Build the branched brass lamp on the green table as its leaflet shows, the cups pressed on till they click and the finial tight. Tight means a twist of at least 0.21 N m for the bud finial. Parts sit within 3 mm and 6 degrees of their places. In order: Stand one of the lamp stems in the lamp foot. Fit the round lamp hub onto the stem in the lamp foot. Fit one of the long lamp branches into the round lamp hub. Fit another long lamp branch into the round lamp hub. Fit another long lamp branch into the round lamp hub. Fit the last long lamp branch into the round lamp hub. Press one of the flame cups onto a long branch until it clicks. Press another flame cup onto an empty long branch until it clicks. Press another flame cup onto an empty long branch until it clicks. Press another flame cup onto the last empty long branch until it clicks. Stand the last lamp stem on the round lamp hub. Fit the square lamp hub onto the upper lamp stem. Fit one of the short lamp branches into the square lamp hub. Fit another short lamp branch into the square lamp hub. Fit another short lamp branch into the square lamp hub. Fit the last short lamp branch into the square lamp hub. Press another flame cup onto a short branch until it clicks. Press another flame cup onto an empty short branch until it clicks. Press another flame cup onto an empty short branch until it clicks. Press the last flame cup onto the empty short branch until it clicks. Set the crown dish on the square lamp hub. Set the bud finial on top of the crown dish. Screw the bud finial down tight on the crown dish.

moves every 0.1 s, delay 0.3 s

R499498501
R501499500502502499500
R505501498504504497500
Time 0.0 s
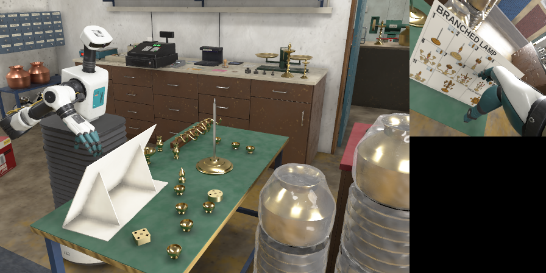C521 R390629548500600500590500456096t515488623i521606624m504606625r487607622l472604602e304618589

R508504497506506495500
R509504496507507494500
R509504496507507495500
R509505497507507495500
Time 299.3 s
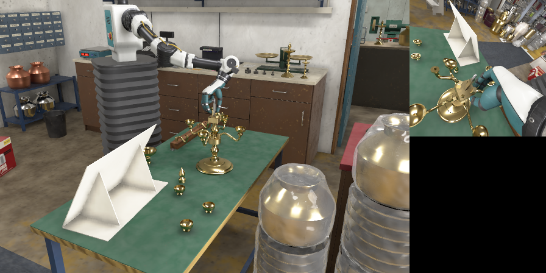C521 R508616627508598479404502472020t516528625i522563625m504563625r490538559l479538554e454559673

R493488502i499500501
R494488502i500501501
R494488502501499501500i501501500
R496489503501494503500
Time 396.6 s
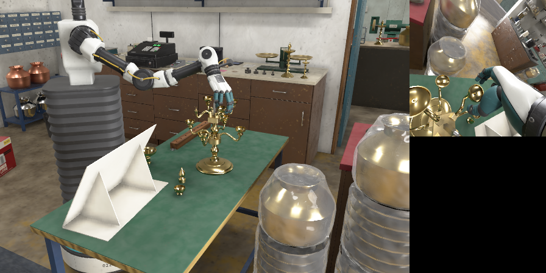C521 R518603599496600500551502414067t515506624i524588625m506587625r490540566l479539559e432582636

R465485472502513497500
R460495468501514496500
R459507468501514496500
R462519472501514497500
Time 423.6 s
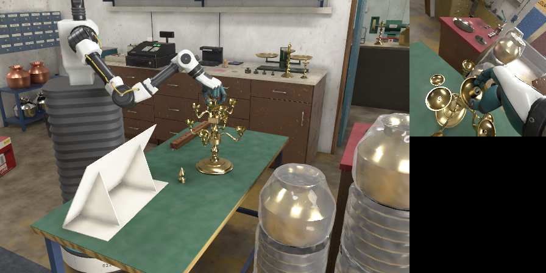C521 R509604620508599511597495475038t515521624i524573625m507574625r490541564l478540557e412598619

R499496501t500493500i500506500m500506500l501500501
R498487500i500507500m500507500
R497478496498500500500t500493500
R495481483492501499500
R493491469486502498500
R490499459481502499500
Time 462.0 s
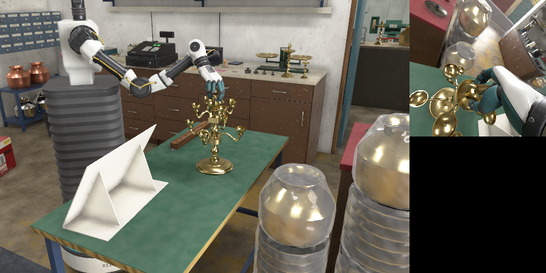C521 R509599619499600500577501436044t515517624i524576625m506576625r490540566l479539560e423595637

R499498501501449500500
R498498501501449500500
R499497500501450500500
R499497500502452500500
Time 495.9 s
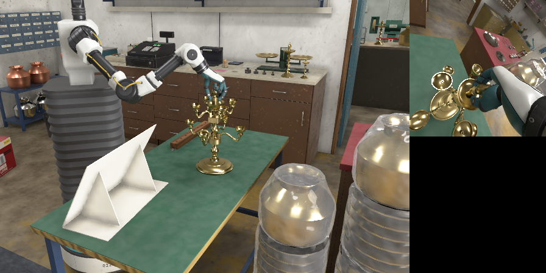C521 R510600619500600500599500513022t515528624i524565625m506565625r490542556l478541551e418592618

R498498500499551501500
R498498500499552501500
R498498500499550501500
R499498500499547500500
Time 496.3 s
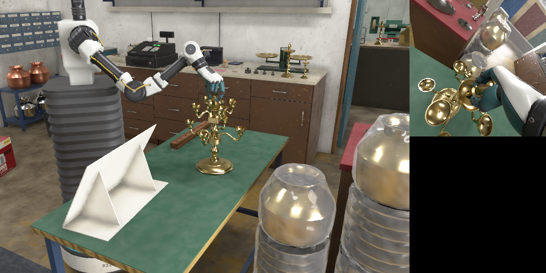C521 R510600619500600501581501442022t515527624i524565625m506564625r490542556l478541551e423595637

R499498500499540500500
R498498500499532500500
R498498500499520500500
R498498500499509500500
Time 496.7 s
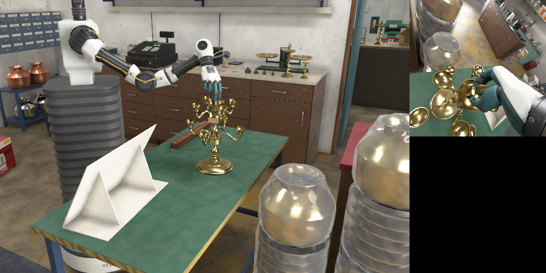C521 R510600619500600501513501401022t515527624i524564625m506563625r490542556l478541551e434582652

R498498500500502500500
hold
hold
Rt501506499i500497500m500498500
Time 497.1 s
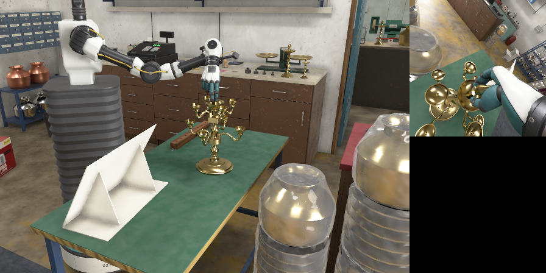C521 R510600619500600500488500401022t515527624i524564625m506563625r490542556l478541551e437577653

Rt500501500i500501500m500501500
Rt500498500i500502500m500502500
Rt500496500i500504500m500504500
Rt500491500i500511500m500512500r500499502l500499502
Rt500490500r501497503l500499504
Rt500495500r500499506l500499503
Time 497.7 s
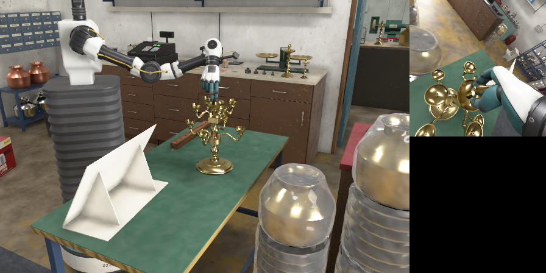C521 R509600619500600500489500401027t515524624i524566625m506565625r490542556l478541551e437577653

Rl501499505
Rr500500504
Rr500500502l501499504
Rr500500502l500500502
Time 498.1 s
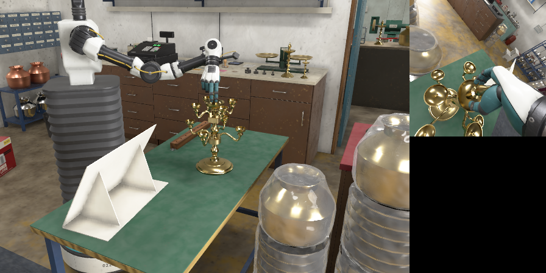C521 R509600619500600500489500401045t514516624i524576625m506576625r490540561l478540555e437577653

Rr500500502
R499498501500495500500r500500502l500500501
R499498501500486500500
R498498501500475500500r500500501
R498498500500464500500
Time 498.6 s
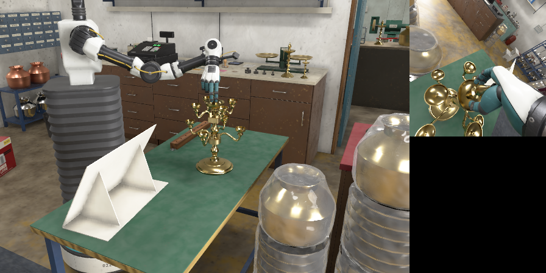C521 R510600619500600500489500401044t515517624i524576625m506576625r490540565l478539559e436578653

R498498500500456500500
R498498501500452499500
R499498501500449499500
R499498501500448500500
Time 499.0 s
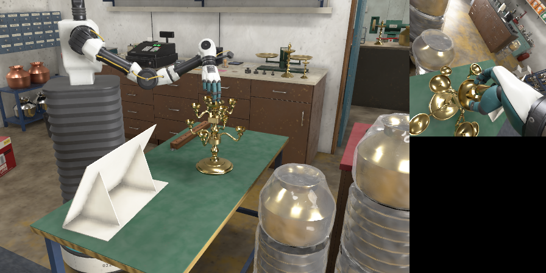C521 R510600619499600500523501403044t515517624i524576625m506576625r490540566l478539560e432586650

R499498501501449500500
R499498501501449500500
R499497501501449500500
R498497501501448500500
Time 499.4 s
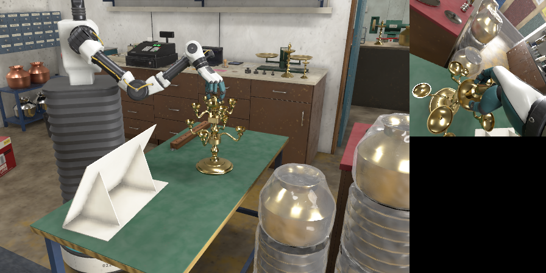C521 R510600619499600500583500444044t515517624i524576625m506576625r490540566l478539560e423595637

R498498501501449500500
R499498500502450500500
R500497500502451500500
R499497500501454500500
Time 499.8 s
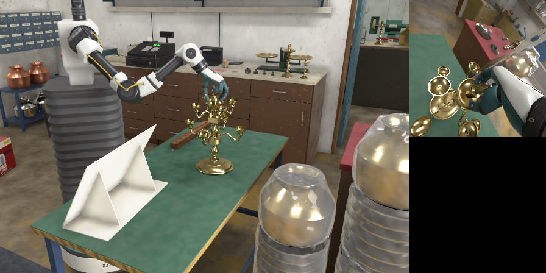C521 R509600619499600499599501517044t515517624i524576625m506576625r490540566l478539560e418592618

R499497501501461500500
R498498502501469500500
R498498501500479499500
hold
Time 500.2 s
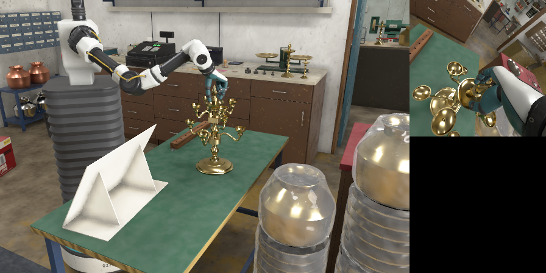C521 R510600619499600500558501581044t515517624i524576625m506576625r490540566l478539560e428577618

R497497501500498500500
hold
hold
R499498501
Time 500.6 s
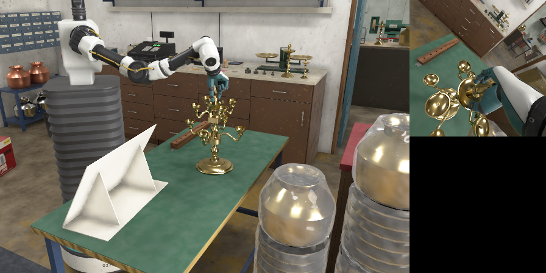C521 R510600619500600500536500593044t515517624i524576625m506576625r490540566l478539560e431571620

Rt500505500i500495500m500496500
hold
Rt500505500m500496500
Rt500504500i500496500m500496500
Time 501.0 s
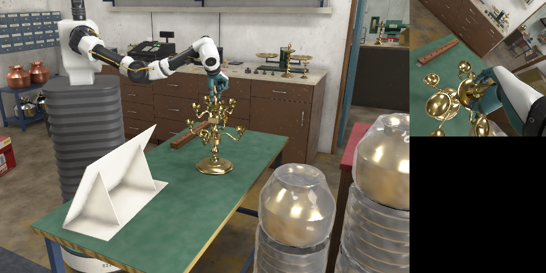C521 R510600619500600500536500593044t515517624i524576625m506576625r490540566l478539560e432571620

Rt500504500i500496500m500496500
Rt500504500i500496500m500496500
Rt500504500i500496500m500496500
Rt500504500i500496500m500496500
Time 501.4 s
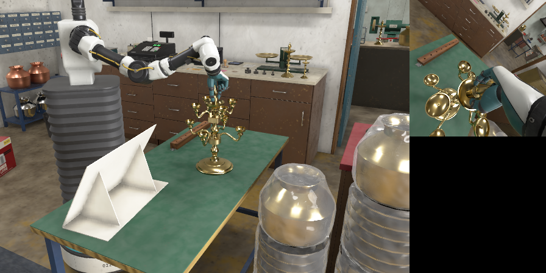C521 R510600619500600500536500593033t515523624i524570625m506571625r490540566l478539560e432571621

Rt500504500i500498500m500496500
Rt500505500i499501500m500501500
Rt500503499i499498499m500499499
Rt501507498i499495499m500496499r500501498l500500498
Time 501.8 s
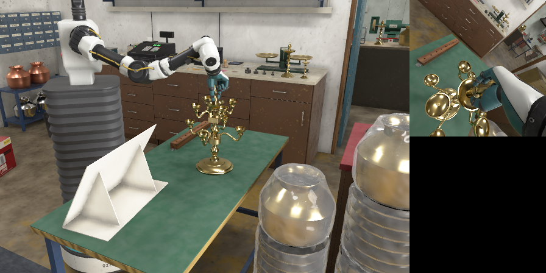C521 R510600619500600500536500593025t515527624i524566625m506567625r490540566l478539560e432571621

Rt501511497i499492498m500493498r500500497l501500497
hold
Rt501511497m500493498r500500497l501501497
Rm500494498r500500497
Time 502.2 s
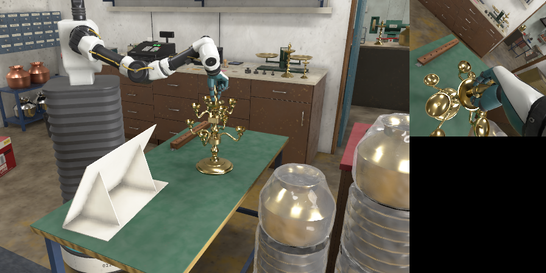C521 R510600619500600500536500593023t515528624i524566625m506567625r490540565l478539559e432571620

Rl500500498
Rr500500497l500500498
R498498501500502500500
R498498500500510500500r500501497l500501498
R498498500500519500500
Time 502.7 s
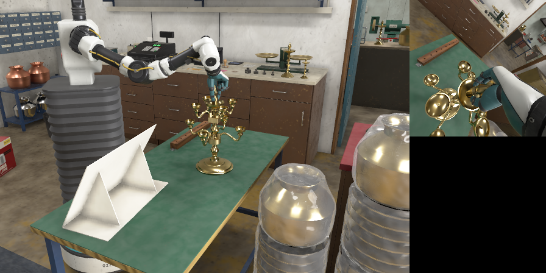C521 R510600619500600500536500593022t515529624i524565625m506566625r490540561l479540555e432571620

R498498500500530500500
R498498500499540500500r500501498l500501498
R498498501499546500500
R499498501500549500500
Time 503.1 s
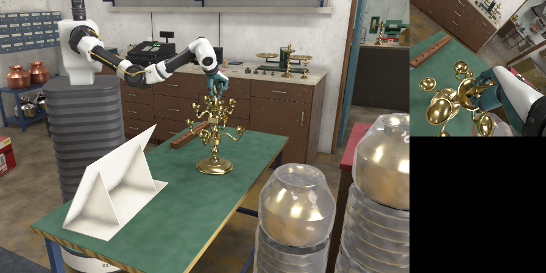C521 R510600619499600500560500580022t515529624i524565625m506566625r490541558l478541553e426579616

R499498500500550500500r499502499
R499498500500551500500
R499498500499552500500
R499498500499552500500
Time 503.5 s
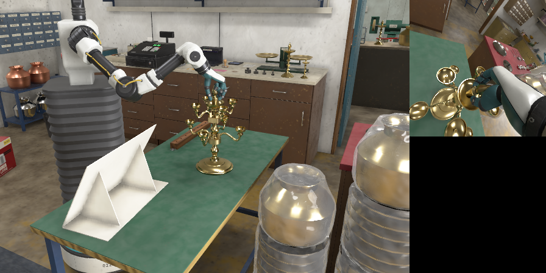C521 R510600619499600500595501532022t515529624i524565625m506566625r490542556l478542551e419588615

R499498500499552500500
R498498499499551501500
R498498499499551501500
R498498499498551501500
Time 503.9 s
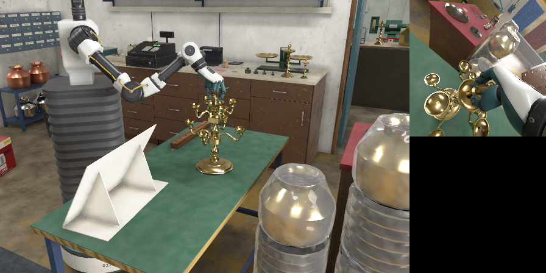C521 R510600620500600501591501458022t515528624i524565625m506566625r490543556l478542551e420595630

R498498500498550500500
R499498501499545500500t505512497m500498499
R500498501499536500500
R500498501499526500500t510511498
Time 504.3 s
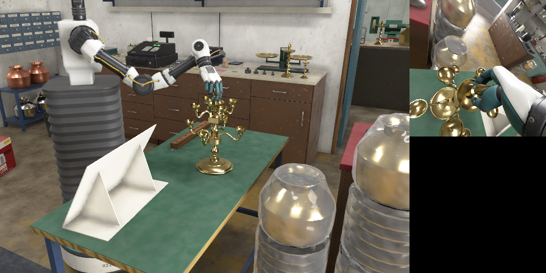C521 R509600619499600501537501407020t511528624i524565625m506563624r490543556l478542551e428590647

R500498501500515500500
Rt513511498i499494499
hold
hold
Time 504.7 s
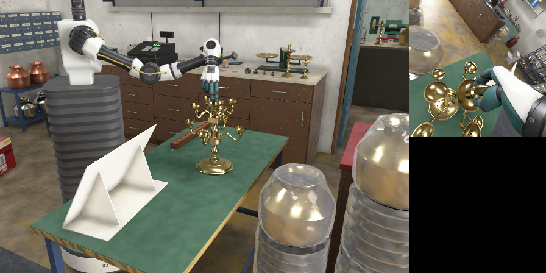C521 R509600619499600500490500401019t508530623i524565625m506562624r490543556l478542551e436579653

Rt509507499i499495499m500499500
Rt503502500i500498500
R502498500t500499500i500501500m500501500
Rt500497500i500503500m500504500
Rt501495500i500505500m500506500
